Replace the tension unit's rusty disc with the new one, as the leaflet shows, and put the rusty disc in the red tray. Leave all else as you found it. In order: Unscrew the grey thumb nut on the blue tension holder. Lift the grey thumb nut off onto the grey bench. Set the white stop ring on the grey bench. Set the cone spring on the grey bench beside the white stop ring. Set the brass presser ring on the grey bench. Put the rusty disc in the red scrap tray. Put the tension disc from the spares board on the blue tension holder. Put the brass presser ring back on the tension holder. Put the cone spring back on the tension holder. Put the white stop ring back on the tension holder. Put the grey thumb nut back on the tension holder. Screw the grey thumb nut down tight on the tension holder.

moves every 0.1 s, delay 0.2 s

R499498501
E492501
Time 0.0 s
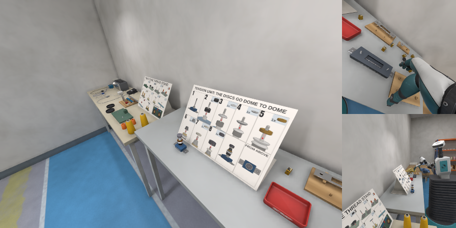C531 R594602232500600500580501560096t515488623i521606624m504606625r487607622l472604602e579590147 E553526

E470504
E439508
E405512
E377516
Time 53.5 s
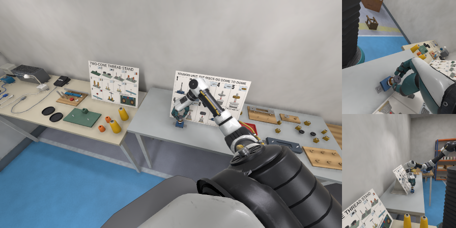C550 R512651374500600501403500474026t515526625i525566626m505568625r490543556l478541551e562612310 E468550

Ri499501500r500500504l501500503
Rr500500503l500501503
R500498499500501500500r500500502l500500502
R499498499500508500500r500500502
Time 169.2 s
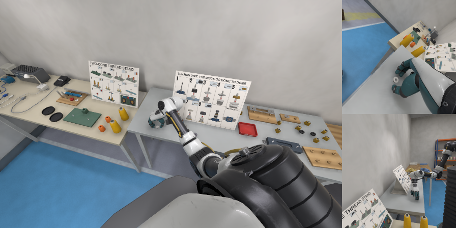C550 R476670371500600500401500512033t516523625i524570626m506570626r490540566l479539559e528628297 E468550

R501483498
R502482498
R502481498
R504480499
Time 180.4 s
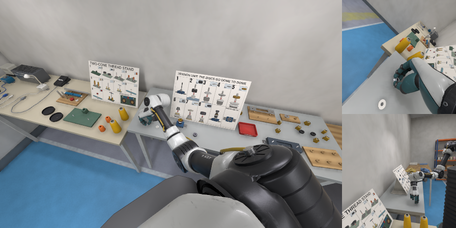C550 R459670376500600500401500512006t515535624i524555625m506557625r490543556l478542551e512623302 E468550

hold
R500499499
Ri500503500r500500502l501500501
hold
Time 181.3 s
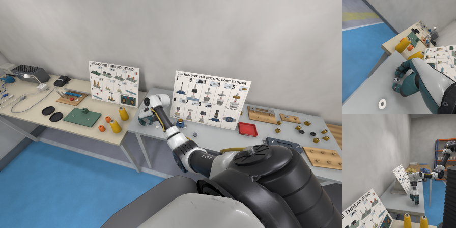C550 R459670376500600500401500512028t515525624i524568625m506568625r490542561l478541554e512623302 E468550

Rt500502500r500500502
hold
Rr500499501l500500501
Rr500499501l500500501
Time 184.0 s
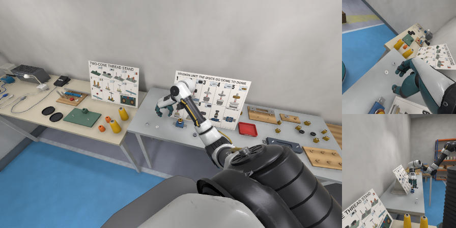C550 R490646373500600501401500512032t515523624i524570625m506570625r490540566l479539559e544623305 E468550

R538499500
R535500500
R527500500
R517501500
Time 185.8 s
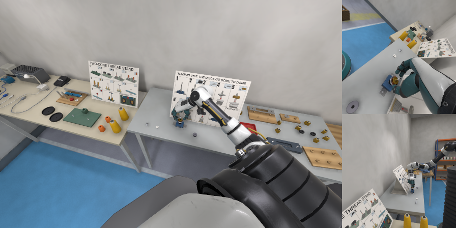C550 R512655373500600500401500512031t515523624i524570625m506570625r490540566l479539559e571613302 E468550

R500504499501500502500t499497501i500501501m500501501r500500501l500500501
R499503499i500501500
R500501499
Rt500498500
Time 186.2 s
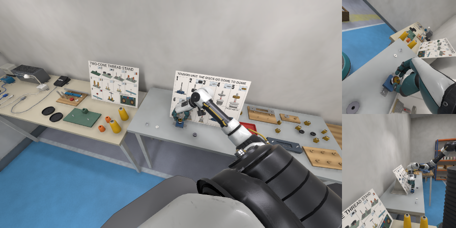C550 R512657373498600501401498512024t515529624i524567625m506567625r490540565l479539559e571613301 E468550

hold
Rt500506500i500496500m500495500
hold
Ri500496500m500495500
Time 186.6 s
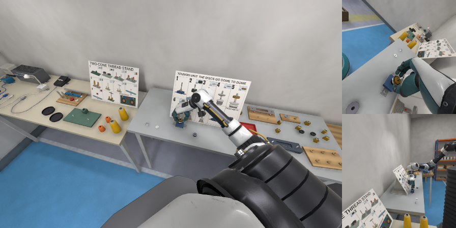C550 R512658373497600501401497512029t515525624i524569625m506569625r490540566l478539559e572613301 E468550

Rt500500499i500496500m500499499
Ri500496500
Ri500496500
Rt500499500i500496500
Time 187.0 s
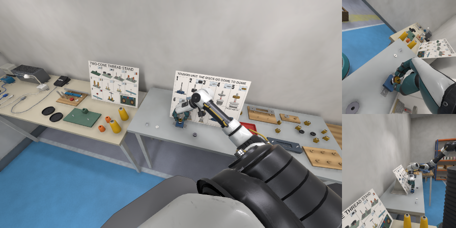C550 R512657373497600501401497512020t515529624i524563625m506565625r490540566l478539559e572613301 E468550

Ri500496500m500501500
Ri500495500
Ri500495500
Ri500498499
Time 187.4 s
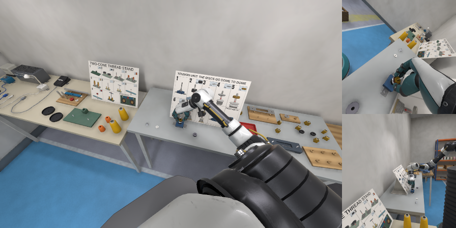C550 R512657373497600501401497512019t515528624i524559626m506565625r490540566l478539559e572613301 E468550

R500499500t501506499i499497498m500498499
Rt501511498i498495498m500495499r500500497l500500498
Rt502514496i498493498m500494498l501500497
Rr500500497
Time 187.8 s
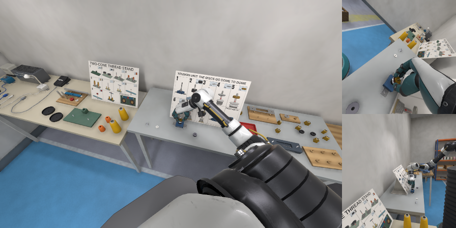C550 R512657373497600501401497512016t515531624i524558625m506565625r490540566l478539559e572613301 E468550

Rt501510497i499492497m500493497r500500497l501501498
Rl500500498
Rt500510497i498491497m500492497r500500497l500500498
Rt500512496r500500497l500500498
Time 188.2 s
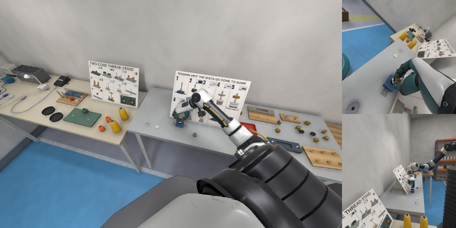C550 R512657373497600501401497512012t516534623i524557625m506565625r490540562l479540556e572613301 E468550

R499498500m500491497l500501498
Rr500501497l500501498
hold
R500498501
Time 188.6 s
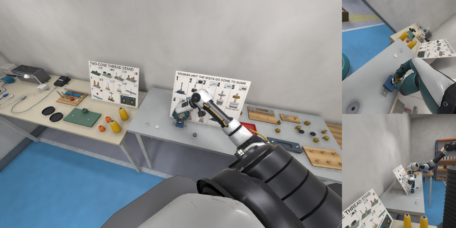C550 R512657373497600501401497512011t515534623i524556625m506564625r490540559l479540553e572613301 E468550

Rr500501499l500501499
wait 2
Rr499501499
R499497501
hold
R499496501
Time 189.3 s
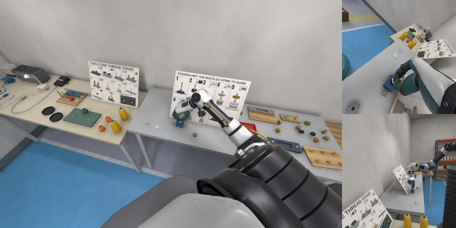C550 R512657373497600501401497512011t515534623i524556625m506564625r490542556l478542551e572613301 E468550

hold
R499495501
R500496501t501510497i498492497r500501500
R500496501
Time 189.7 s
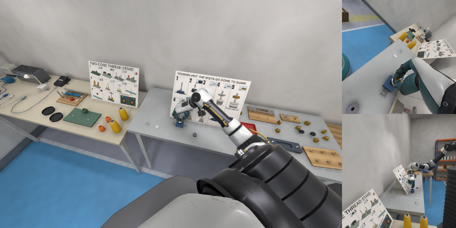C550 R512657373497600501401497512007t515537622i524556625m506564625r490542556l478542551e572613301 E468550

hold
hold
Rt501508497i498493497m500493497
R500496501t500499500i499501499m500498499r500500503l501498502
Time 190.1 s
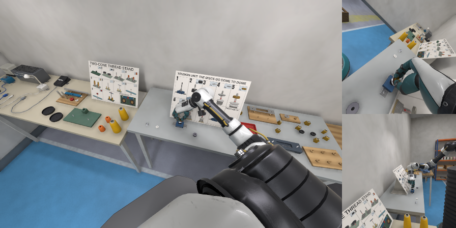C550 R512656373497600500401497512007t516538622i524556625m506564625r490543556l478542551e572613301 E468550

Rt500490502i501510500m500504500r500496506l501498506
Rt499487502i501512500m500505500r500498505l501498507
Rt499487502i500512500m500505500
Rt500494500i499506500r500500502l500499502
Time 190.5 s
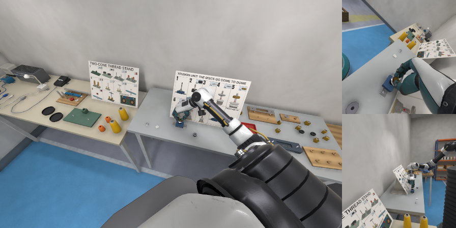C550 R512656373497600501401497512016t516533623i524562625m506565625r490541560l479540555e572613301 E468550

Rt500498500i499502500r500500502l500500502
Rr500500502
R499497499t500498500i500501500m500502500r500500502
R499493499r500500502
R499489499500500499500t500495500i500504500m500505500
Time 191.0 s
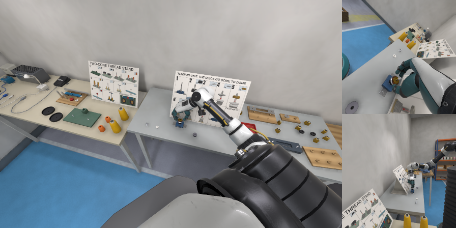C550 R512656373497600501401497512031t515524624i523570625m506569625r490541564l479539559e572612301 E468550

R499486499
R499485500500500498500t500494500i500506500m500505500
R499486500
R498487500500500498500t500495500i500505500m500504500
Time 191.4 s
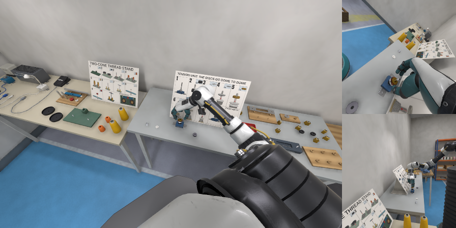C550 R512652373498600501401498512038t515520624i523573625m506574625r490541566l479539560e573611302 E468550

R498488500m500503500
R499491500
hold
hold
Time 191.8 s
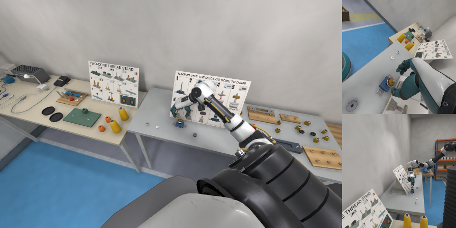C550 R512648373500600501401500512049t515515624i524579625m506578625r490541566l479539560e574610304 E468550

R499498499
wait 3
Ri500501501m500499500
Rt500494501i498508501m499491497
Rt500485501i495517501m498474480
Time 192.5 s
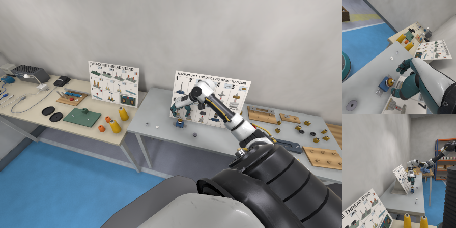C550 R512647373500600501401500512050t515514624i524579625m506579625r490541566l479539560e574609304 E468550

Rt500478500i494522499m499468462
Rt501480498i494517497m501476457
Rm501491471
Rm501499488
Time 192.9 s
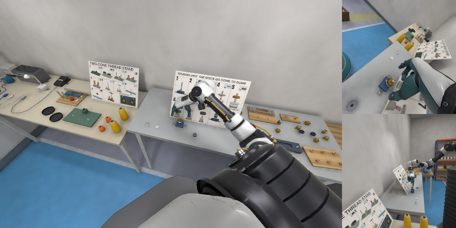C550 R512647373500600501401500512063t515496625i518600626m505548596r490541566l479539560e574609304 E468550

Rm500500495
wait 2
Rt500501500i500498501
R499500499t499504501i499494502
R499501499t499510501i499488501
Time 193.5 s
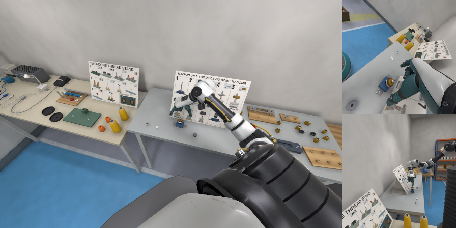C550 R512647373500600501401500512072t516488623i516605624m506544574r490541566l479539560e574609304 E468550

R499502499t500515500i500486500
R499502499t500513497i500489495
R499503499t500511492i500488486
R499503499t501512484i501489484
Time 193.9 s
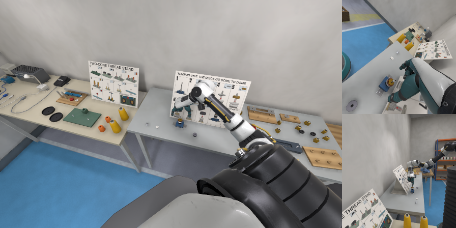C550 R512647373500600501401500512055t515498624i515593625m506544574r490541566l479539560e574610304 E468550

R499503499t501510486i502490488
R499502499t501511490i502491495
R499501499t499501499i500501500
Rt500505498i500495498m501500498r500500499l500500498
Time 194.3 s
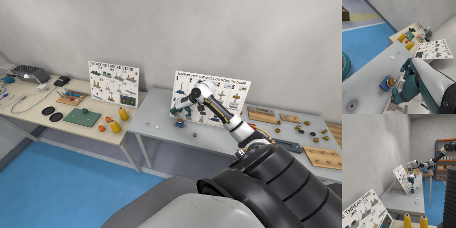C550 R512649373500600501401500512031t516514610i516577609m506544574r490541566l479539560e573611303 E468550

Rt500504499i500497499m501500500r500500501l500499500
Rt500503498m500500501
Ri500500501r500500501l500500501
Rt500502499i500497499m500500499r500500499l500501499
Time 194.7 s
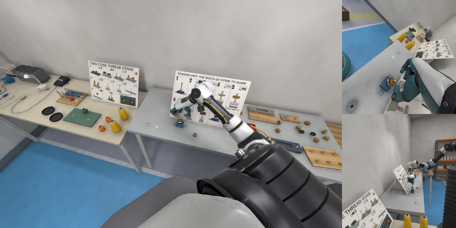C550 R512650373500600501401500512022t516520607i517571607m506544573r490541565l479539559e573611303 E468550

Rt501502500i500500501m500499500r500499500l500501500
R499500499499500500500t500501500i500497499m500500499r500500499
R499502500499501500500t501503500i501495499m500500498r500500498l501500498
R499504500t500501500i500499500m500501500r500501500l501500500
R500506500499502501500t500504499i500497499m500500499r500500499l500500499
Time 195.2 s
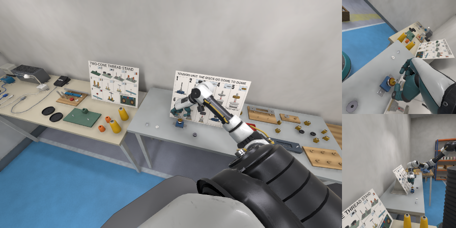C550 R511650373500600500401500512018t516523606i517569607m506543574r490540566l478539560e572611303 E468550

R500507500499502501500t500501501i499502501m500500502r500500502l500500501
R499508500499502501500
R499509500499502501500i500501501r500500501
R499510500499502501500
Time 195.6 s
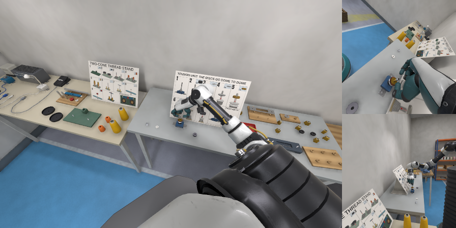C550 R512653374499600499401499515014t517526606i517567607m506544573r490540566l479539559e572612303 E468550

R499509500499502501500t500502499i500498499
R499508500499502501500t501501500i500499500
R499507500499502501500t500502499i500498499
R499506500t501504499i501496499m500500498r500500498l500500498
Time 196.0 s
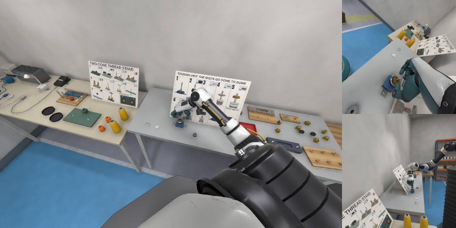C550 R511657374497600497402498517014t517526606i517567607m506544574r490540566l479539559e570614302 E468550

R499503500499501500500t500501500i500499500m500500499r500500499l500499500
Rt500499501i500501501m500500501r500500501l500500501
Rm500500501r500500501
Rt500499500m500500501
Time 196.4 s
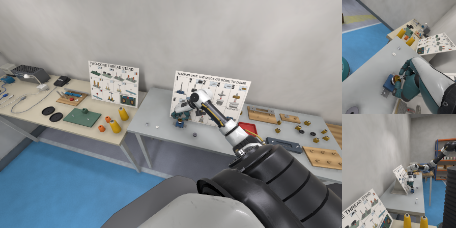C550 R511660374497600496402498519010t517529606i518565607m506544573r490540565l479539559e569615301 E468550

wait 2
R499499499
R499500499500500499500
R499502499
R499502500501500498500
R500502500
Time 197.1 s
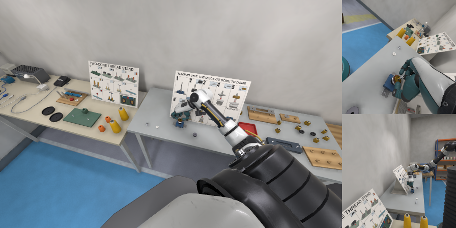C550 R511660374497600496402498519012t517528606i518566608m506543574r490540566l479539560e568615301 E468550

R500501499500500498500
hold
hold
hold
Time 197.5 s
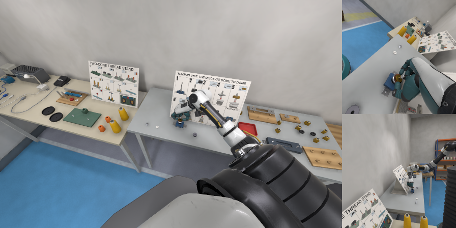C550 R512662374500600496402501519012t517528606i518566608m506543574r490540566l479539560e567616301 E468550

Rt500505500i500495500
hold
Ri500498500
Rt500499500i500498499
Rt501502498i501496497m500500498r500500498l500500498
